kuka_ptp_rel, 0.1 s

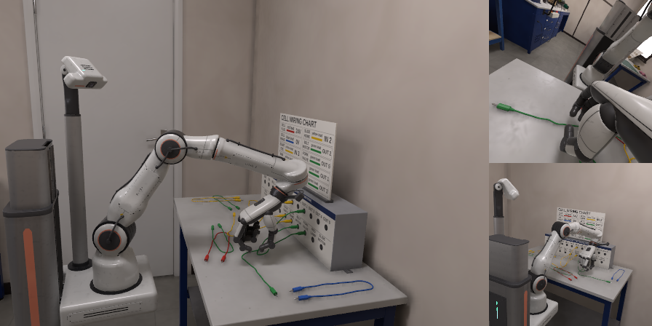R joints 18 26 80 -61 140 124, 491 -200 52, -1 -10 -100, -97 24 -2, 9, tips 24 45 155, 25 89 157, 9 62 105, -14 57 94, -30 55 84. Torso joints 284. Base. Camera 37 -1193 573, 37 91 -20, 93 -37 4

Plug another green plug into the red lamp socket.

PTP_REL {A1 0.63, A2 -1.07, A3 0.92, A4 1.47, A5 -1.27, A6 -3.53}
GRIP(9.0)
